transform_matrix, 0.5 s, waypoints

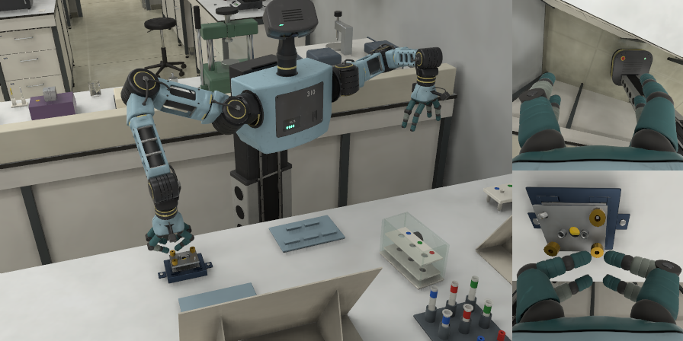R 179 -532 53, -13 5 -99, -32 -95 0, 13, tips 19 -15 109, 19 15 109, -19 15 109, -19 -15 109. L 278 402 211, 0 0 -100, 0 -100 0, 112, tips 19 66 131, 19 -66 131, -19 -66 131, -19 66 131. Base. Camera 1361 -1053 988, -72 50 -48, 59 81 -4
right matrix: 0.937 -0.324 -0.127 0.179 -0.321 -0.946 0.047 -0.532 -0.136 -0.003 -0.991 0.053; gripper: 0.013; thumb: 0.019 -0.015 0.109; index: 0.019 0.015 0.109; middle: -0.019 0.015 0.109; ring: -0.019 -0.015 0.109
left matrix: 1.000 0.000 -0.002 0.278 0.000 -1.000 0.001 0.402 -0.002 -0.001 -1.000 0.211; gripper: 0.112; thumb: 0.019 0.066 0.131; index: 0.019 -0.066 0.131; middle: -0.019 -0.066 0.131; ring: -0.019 0.066 0.131
base: 0.000 0.000 0.000

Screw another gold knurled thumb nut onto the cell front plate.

right matrix: 0.914 0.385 -0.128 0.179 0.381 -0.923 -0.057 -0.546 -0.140 0.003 -0.990 0.053; gripper: 0.000; thumb: 0.019 -0.011 0.109; index: 0.019 0.011 0.110; middle: -0.019 0.006 0.109; ring: -0.019 -0.006 0.109
left matrix: 1.000 0.000 -0.002 0.279 0.000 -1.000 0.001 0.402 -0.002 -0.001 -1.000 0.211
